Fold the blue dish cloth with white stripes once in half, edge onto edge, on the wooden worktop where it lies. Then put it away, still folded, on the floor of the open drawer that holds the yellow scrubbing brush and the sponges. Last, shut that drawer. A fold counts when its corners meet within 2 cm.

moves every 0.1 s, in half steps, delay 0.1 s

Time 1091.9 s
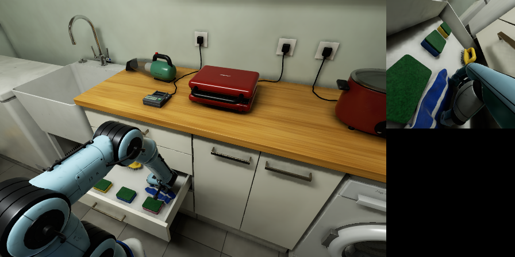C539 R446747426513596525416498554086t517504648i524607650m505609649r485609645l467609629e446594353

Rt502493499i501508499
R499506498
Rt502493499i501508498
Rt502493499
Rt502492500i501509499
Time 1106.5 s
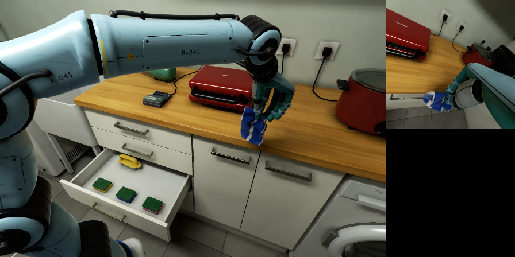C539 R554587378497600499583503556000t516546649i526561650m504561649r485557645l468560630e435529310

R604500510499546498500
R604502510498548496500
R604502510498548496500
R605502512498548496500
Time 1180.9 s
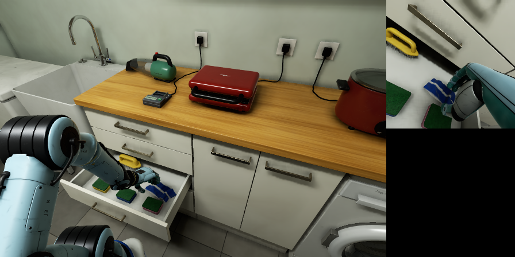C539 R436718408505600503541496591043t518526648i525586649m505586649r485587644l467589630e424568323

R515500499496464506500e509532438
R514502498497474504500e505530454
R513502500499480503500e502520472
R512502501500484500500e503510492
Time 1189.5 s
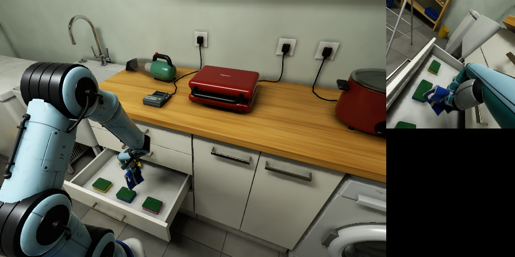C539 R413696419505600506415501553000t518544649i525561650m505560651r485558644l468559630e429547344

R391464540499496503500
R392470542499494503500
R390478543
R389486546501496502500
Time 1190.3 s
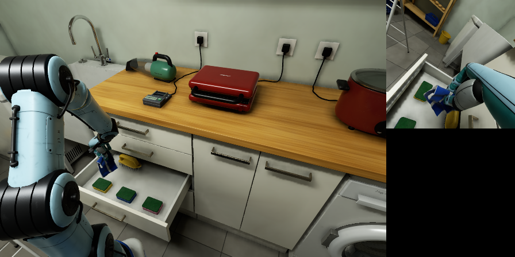C539 R375689434504600505412501548000t518544649i525561650m505560651r485558644l468559630e414547353

R416496537501496502500
R434498529
R460498519
hold
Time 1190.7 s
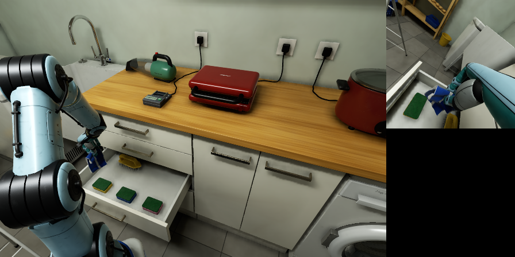C539 R361688440504600505412501547000t518544649i525561650m505560651r485558644l468559630e408549358

hold
R498500501501500502500
R500500500
hold
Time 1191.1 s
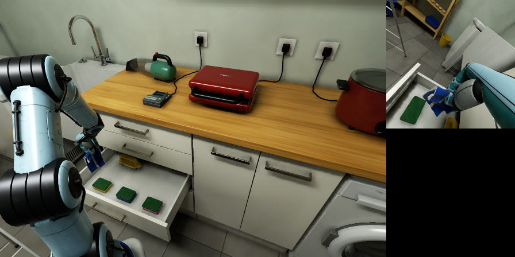C539 R360688441503600506411500546000t518544649i525561650m505560651r485558644l468559630e408549358

hold
hold
hold
hold
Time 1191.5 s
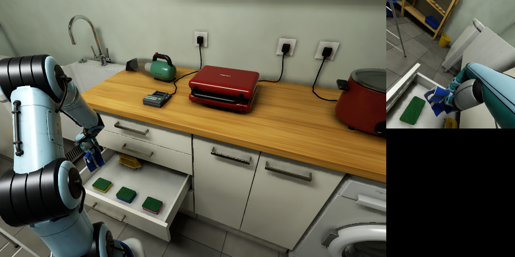C539 R360688441503600506411500546000t518544649i525561650m505560651r485558644l468559630e408549358

hold
hold
hold
hold
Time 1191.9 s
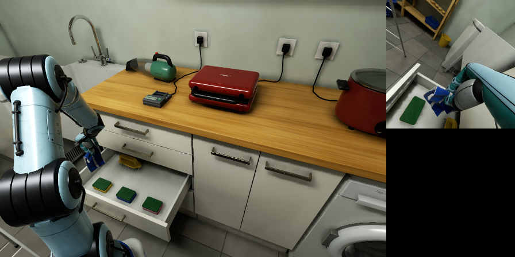C539 R360688441503600506411500546000t518544649i525561650m505560651r485558644l468559630e408549358

R480502509
R457502522502498499500
R430504535
R417504544502498499500
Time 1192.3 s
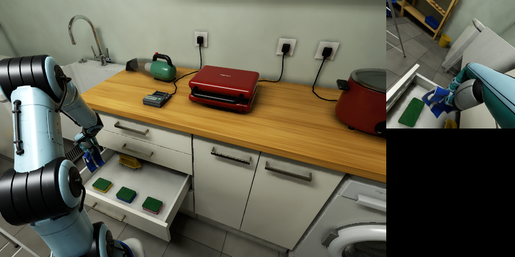C539 R356689443503600506411500546000t518544649i525561650m505560651r485558644l468559630e405551361

R405506547502498499500
R401506549504496498500
R398506550
R400508550504496500500
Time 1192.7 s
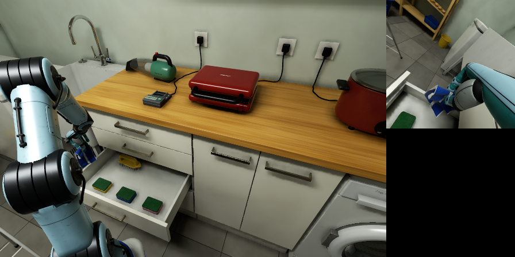C539 R340690451505600507410501545000t518544649i525561650m505560651r485558644l468559630e395555368

R409520547
R425534542504498500500
R452556529
R478574519504500500500
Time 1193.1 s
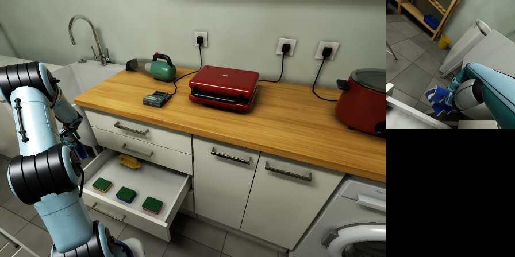C539 R325694459505599509410501543000t518544649i525561650m505560651r485558644l468559630e387562376

R494586512504500500500e486566522
R502588508504500500500
R507586506504500500500
R515580504504500500500
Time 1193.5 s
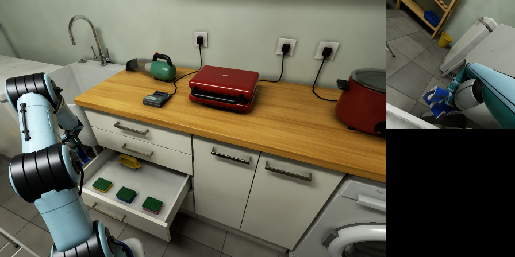C539 R323708461506599511410501543000t518544649i525561650m505560651r485558644l468559630e384573380

R527564501504500498500
R537542498505500497500
R542524496
R546512494504500500500
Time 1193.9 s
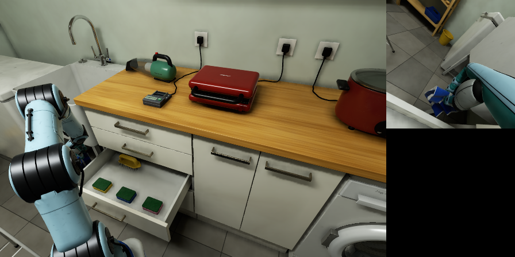C539 R328718461507599513410501543000t518544649i525561650m505560651r485558644l468559630e386579381

R550508494504500498500
R552504493504500498500
R552502493504500498500
R550502494
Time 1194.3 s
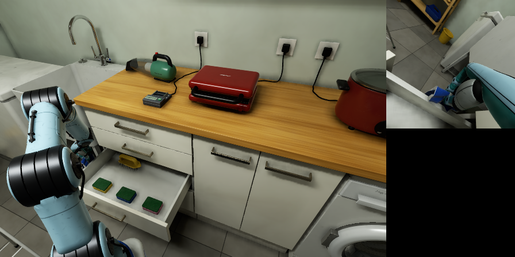C539 R336720460507599515410500543000t518544649i525561650m505560651r485558644l468559630e391579378

R549502492504500498500
R548506493
R546512494
R543518497501500497500
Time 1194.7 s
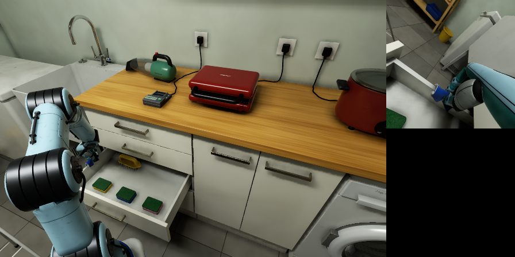C539 R345720459508598517410500543000t518544649i525561650m505560651r485558644l468559630e396579376

R539524499503500496500
R537528498e518526491
R531530496e518530491
R527534496502500499500e514530493
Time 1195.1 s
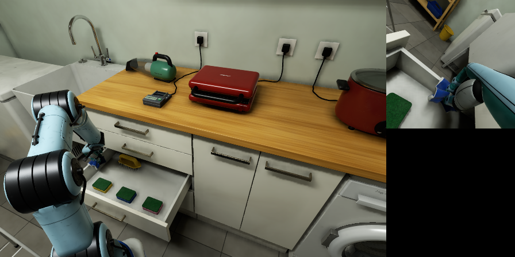C539 R351725459509598518410500543000t518544649i525561650m505560651r485558644l468559630e399583376

R525536497e511530499
R523538498504500498500e509532500
R522538499
R522540496
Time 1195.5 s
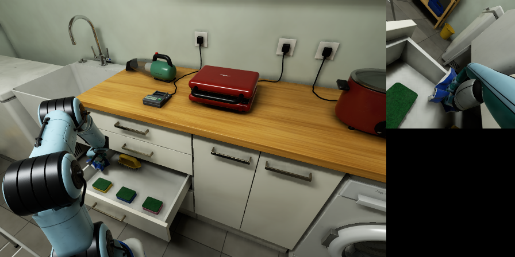C539 R356731459509598519410500543000t518544649i525561650m505560651r485558644l468559630e401588376

R524538495
R530534493
R535532490
R539526488
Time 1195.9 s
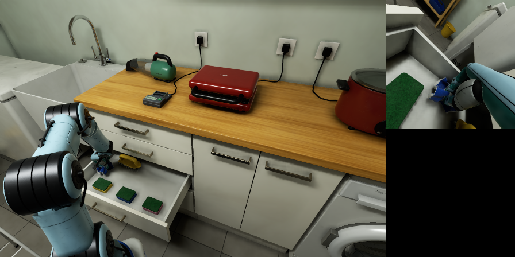C539 R360737458510598519410501543000t518544649i525561650m505560651r485558644l468559630e403593376

R543520484503502501500
R551516481
R554510479502502499500
R556506478
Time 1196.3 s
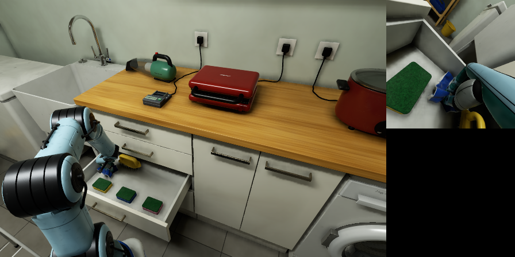C539 R368741455509597520410500544000t518544649i525561650m505560651r485558644l468559630e407595374

R557504475501502497500
R559504475
R564502472
R572500470e539494475
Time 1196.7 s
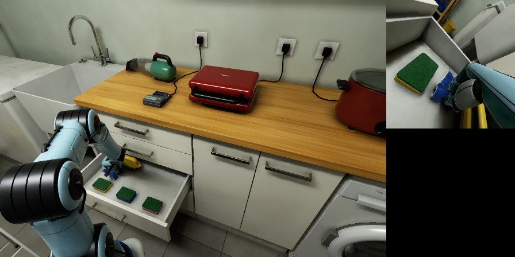C539 R378742451511597521410500544000t518544649i525561650m505560651r485558644l468559630e413593371

R580500464500502500500e543492473
R584502463e546492476
R586502462e544488481
R589500463e545488483
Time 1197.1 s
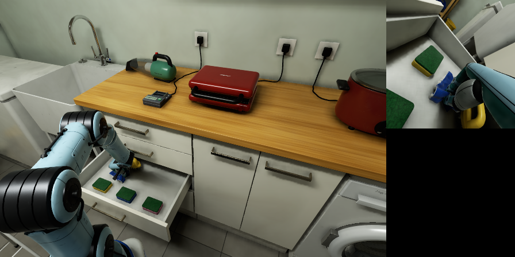C539 R392742445510597521411500545000t518544649i525561650m505560651r485558644l468559630e420592366

R589500463e546488485
R588500461497502499500e546488485
R588502461
R588500461
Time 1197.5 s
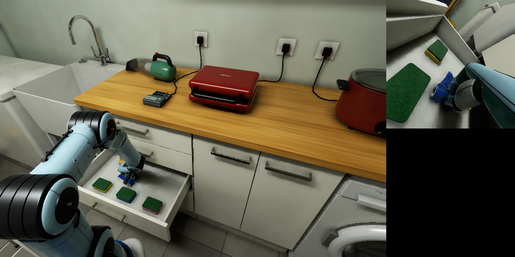C539 R407742438510597521411500546000t518544649i525561650m505560651r485558644l468559630e428590363

R589500463
R587502464
R585502464496502502500
R581502466493502503500
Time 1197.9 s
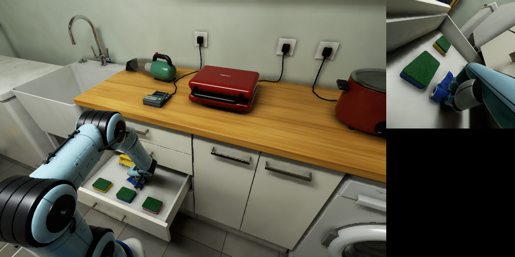C539 R422742432510597521411500546000t518544649i525561650m505560651r485558644l468559630e437588361

R574500470488502503500
R569502472486502504500
R566502476485502505500e546496514
R564504476486502507500e547500515
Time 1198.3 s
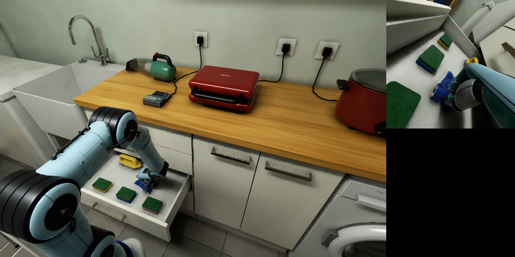C539 R435742426508599515412500547000t518544649i525561650m505560651r485558644l468559630e445587363

R557508480486502507500
R547514482487502506500
R532522487488500503500
R517524494492500502500
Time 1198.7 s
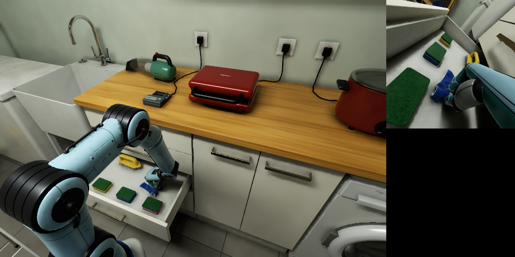C539 R444744422503600507412499548000t518544649i525561650m505560651r485558644l468559630e453588366

R506518499
hold
R500504500498500501500m500493496
hold
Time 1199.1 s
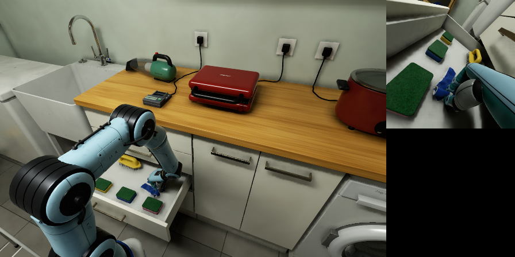C539 R445746422503600505412500548000t518544649i525561650m505559651r485558644l468559630e454590368

hold
hold
R499488498498500492500
R497476499497500484500
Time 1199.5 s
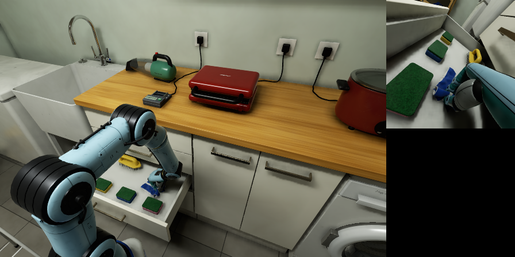C539 R445746422503600504412501548000t518545649i525561650m505559650r485558644l468559630e454589368

R500468500495500476500
R502468499492498473500
R505474496490498469500
R506478495490498469500
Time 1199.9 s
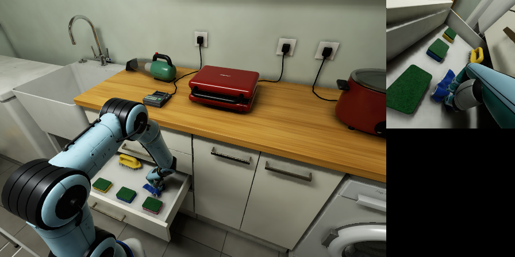C539 R446741421518598500413516547000t518545649i525561650m505559650r485558644l468559630e448581367

R506480495490500469500
R507482497491500471500
R504488498492500479500
hold
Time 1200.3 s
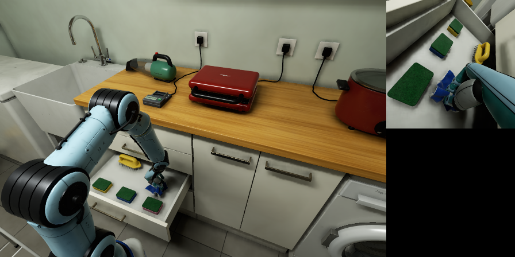C539 R448738420534594495417533546000t518545649i525561650m505559650r485558644l468559630e443575369

hold
hold
hold
R515500495497498495500
R528500489495500489500
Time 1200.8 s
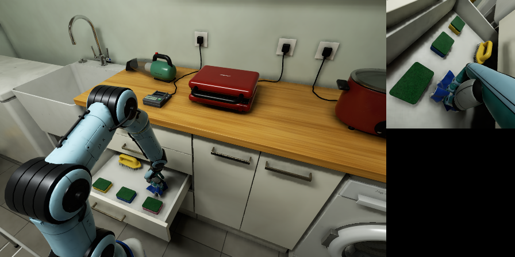C539 R448737420536593494418534545000t518545649i525561650m505559650r485558644l468559630e443574370

R539500484493500486500
R542500480491500485500
R544500481491500485500
R544502481490500483500
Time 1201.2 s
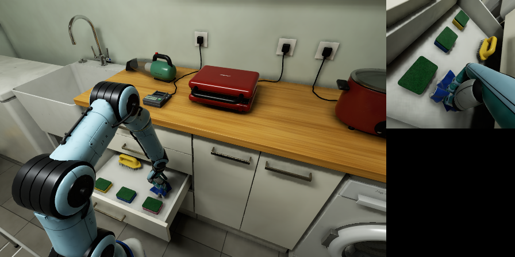C539 R455737417543590490421543543000t518545649i525561650m505559650r485558644l468559630e445572374

R532508487493500486500
R514514493495500489500e501502530
R496516502e494510520
R486514504e489512514
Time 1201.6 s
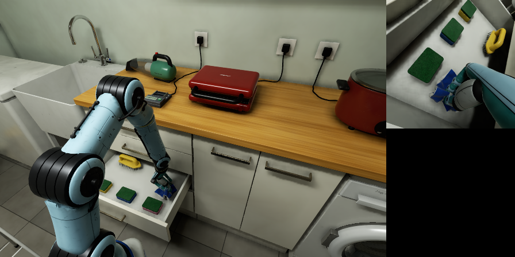C539 R460739415549586487424550542000t518545649i525561650m505559650r485558644l468559630e446572379

R481512507500500500500
R479512508501500502500
R477510508502500504500
R478510510
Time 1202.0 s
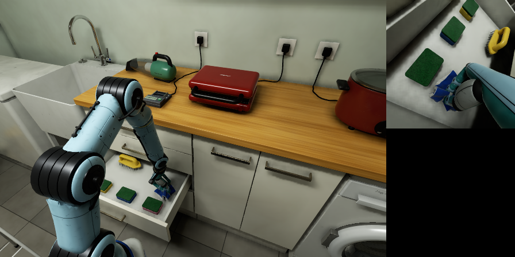C539 R457741416549586487424550541000t518545649i525561650m505559650r485558644l468559630e444574381

R478510510502500504500
R478510510502500504500
R478510510
R479510508502500504500
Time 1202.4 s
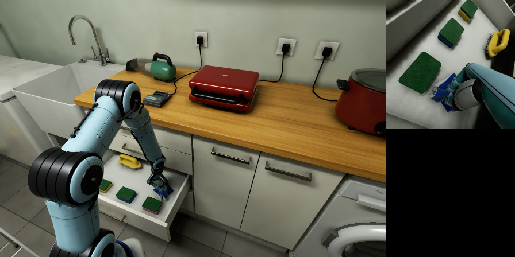C539 R453743418548587487423548542000t518545649i525561650m505559650r485558644l468559630e442576381

R486508507
hold
hold
hold
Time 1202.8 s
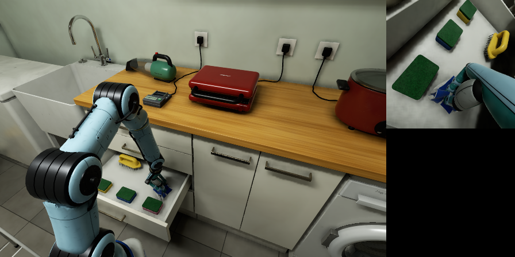C539 R451744419547588488423547542000t518545649i525561650m505559650r485558644l468559630e441577381

R509500496504500509500
R516500492508500516500
R522500490510500522500
R522500490511500524500
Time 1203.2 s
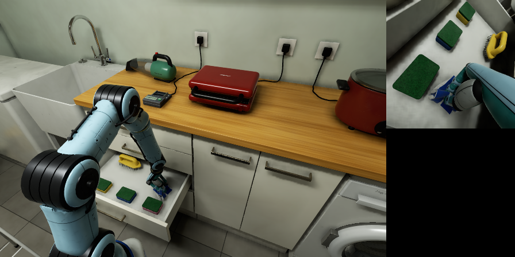C539 R452744419542590490420542543000t518545649i525562650m505559650r485558644l468559630e444579374

R524500491512502525500
R526500490512502525500
R530500488511502524500
R532502487508500523500
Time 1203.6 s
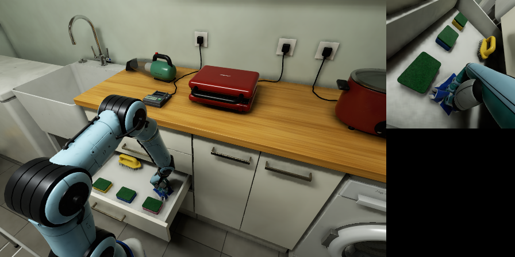C539 R456744417528596496415527546000t518545649i525562650m505559650r485558644l468559630e451583366

R533502486508500523500
R533502486507500523500
R527504487507502523500e543526484
R518506491506502522500
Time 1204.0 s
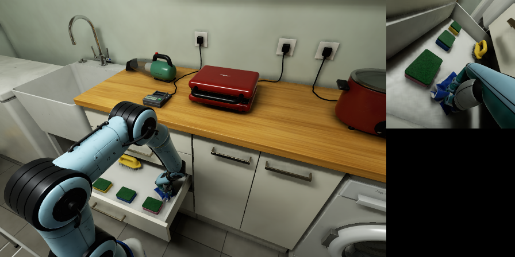C539 R461745415515599501413513547000t518545649i525562650m505559650r485558644l468559630e459586363

R507506497507500519500
R498504501505500515500
R489502505502500510500
R481502507
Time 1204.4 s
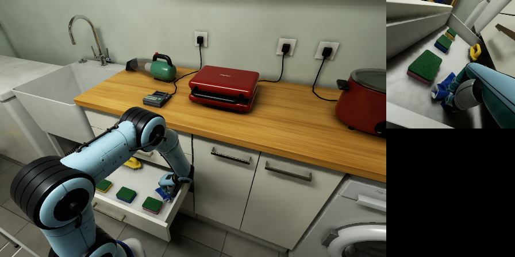C539 R462746415504600504412501548000t518545649i525562650m505559650r485558644l468559630e463590363

R476502509
R476502509
R476500511
R475500512
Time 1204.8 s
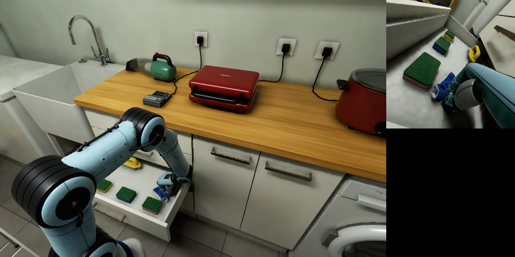C539 R458746416503600504412501548000t518545649i525562650m505559650r485558644l468559630e460590364

R474500510
R474502510
R476500509
R478500510
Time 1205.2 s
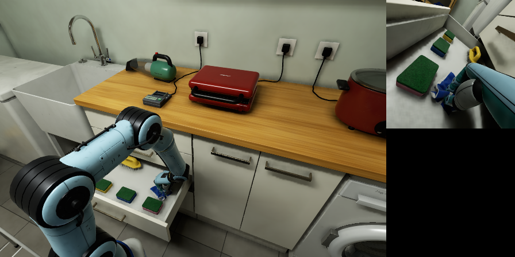C539 R453746418503600504412501548000t518545649i525562650m505559650r485558644l468559630e458590365

R484500508
hold
hold
hold
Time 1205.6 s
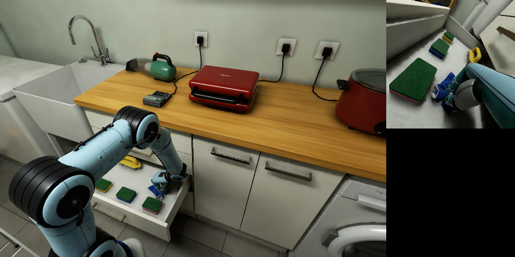C539 R451746419503600504412500548000t518545649i525562650m505559650r485558644l468559630e457590366

hold
R509500496
R518500491
R526500490
R528500489
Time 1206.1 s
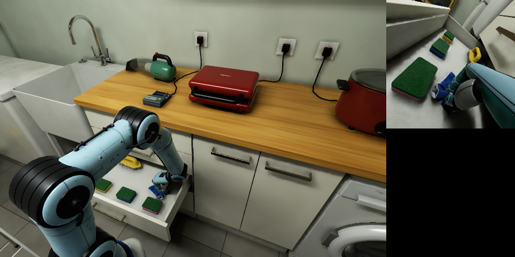C539 R453746418503600504412500548000t518545649i525562650m505559650r485558644l468559630e458590365

R524502491
R518506491
hold
hold
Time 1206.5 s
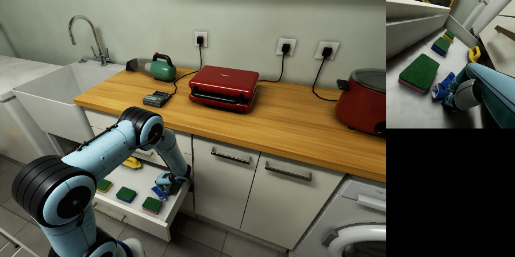C539 R457746417502600504412500548000t518545649i525562650m505559650r485558644l468559630e460590365

R501504497500500500500
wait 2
R502504499l500501500
R504504498t501510496i499498498m500501498r499507501l498507501
Rt500494499i500513501m500512500r499516501l497517501
R503504496t500482499i500522499m500523499r500521501l500525500
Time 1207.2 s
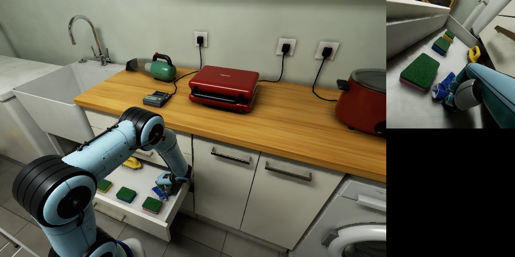C539 R457746417502600504412500548000t518546648i525563650m504561649r485562645l466564631e461590364

R503504496t500479500i500521499r501522500
R503504496i500519499m500514500r501513499
R504502498t500495500i500513499l501505499
R504502498m500504500
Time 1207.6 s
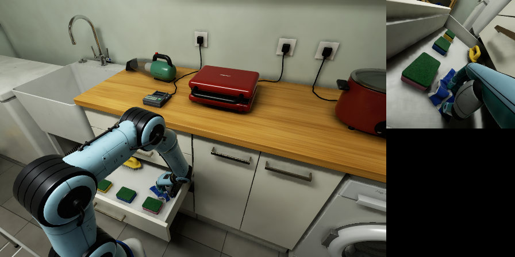C539 R458746416502600504412500548041t518526648i525586648m504584649r485585645l467587630e461590364

R504502498i500505500r500501500
R504502498t500502500i500505501m501500500r500499500l500499500
R504500498t500506500i500499501m500498500r500498500l500497500
R504502498t501511498i500494500m500496499
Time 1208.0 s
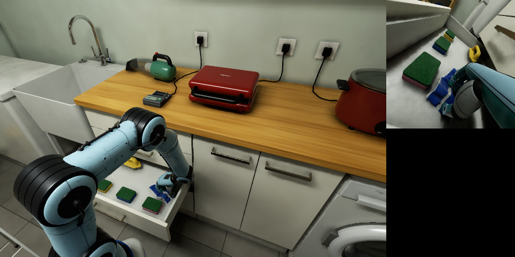C539 R458747416502600504412500548045t518527647i525594648m505586649r485585644l467588630e462590364

R504502498t501515497i500490500m500495499
R505502497t501510498i500493500r500499500l500499500
Rt500502500i500497500r500498500l500498500
R505498497t499497501m500498500r500496500l500496500
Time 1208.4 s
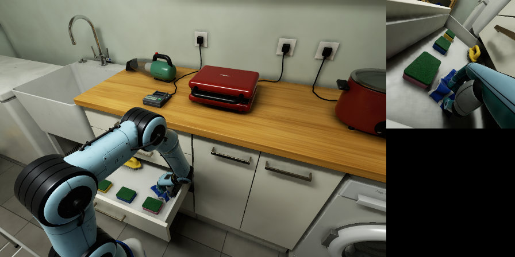C539 R459747416502600504412500548024t519541645i525585649m505581648r485584644l467586630e462591364

R504486498t499495502m500499501
R502468499502500499500t499496502i500501501e488478479
R499452498504502498500t499497501r500498500l500499500
R500442496504508498500t500490501i500499500m500506500r500506500l500506500
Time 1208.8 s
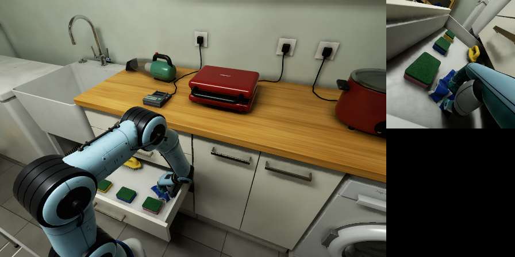C539 R460743416502600505412500548029t518536647i525586649m505580649r485580644l467582630e461587361

R499434487503520496500t500490501i500499500
R498428481503532496500l500505500
R494430478503540496500t500497500
R492438479504544498500
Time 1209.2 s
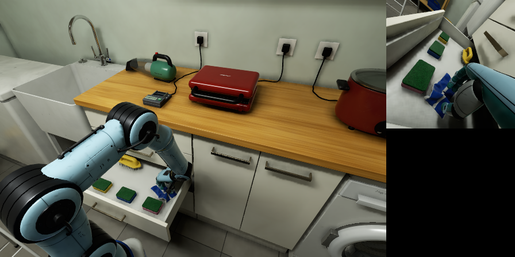C539 R459732413505600507419500559041t518527648i525586649m505585649r485586644l467588630e455577351

R489456481501544502500
R486472484500544504500
R485484487496544506500e464486457
R484486490496546506500
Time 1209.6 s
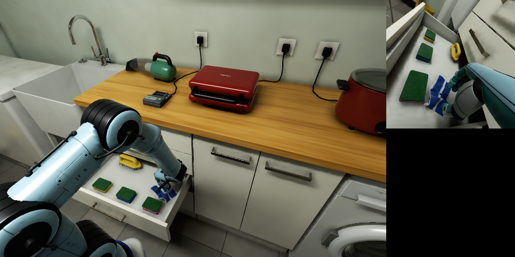C539 R458725410506600506437499578042t518526648i525586649m505586649r485586644l467588630e448571342

R484488490496544506500
R481490489498544505500
R482490491498544505500
R484488490498544505500
